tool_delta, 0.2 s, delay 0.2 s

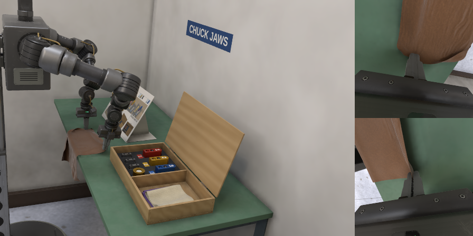R -275 846 1696, -20 97 10, 90 14 42, 2. L -437 867 1969, 1 100 1, -91 1 -42, 0. Base. Camera 880, 4 35 93, 99 -12 0

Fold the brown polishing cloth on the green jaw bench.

R500501500500500500498 L501495487500500500502 B500500500
